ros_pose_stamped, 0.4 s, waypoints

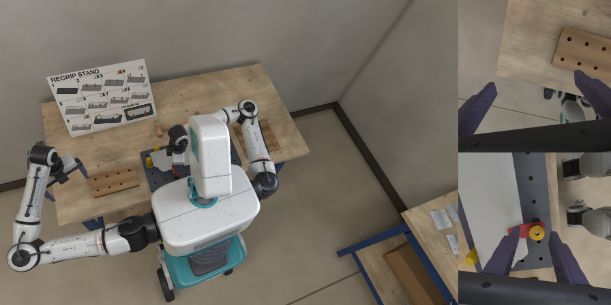R 325 -3 111, 0 0 -100, -95 31 0, 48. L 354 422 169, 1 0 -100, 35 -94 0, 128. Base. Camera -234 197 1328, 39 -32 -87, -40 -90 15
right_pose: {position: {x: 0.3250, y: -0.0029, z: 0.1115}, orientation: {x: -0.587, y: 0.810, z: 0.000, w: 0.001}}
right_gripper: {position: 0.0477}
left_pose: {position: {x: 0.3537, y: 0.4221, z: 0.1689}, orientation: {x: 0.984, y: 0.180, z: 0.003, w: 0.002}}
left_gripper: {position: 0.1278}
base: {forward: 0.0000, left: 0.0000, turn_left: 0.000}

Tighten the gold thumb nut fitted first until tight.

right_pose: {position: {x: 0.3230, y: 0.0037, z: 0.0967}, orientation: {x: -0.440, y: 0.898, z: -0.001, w: 0.000}}
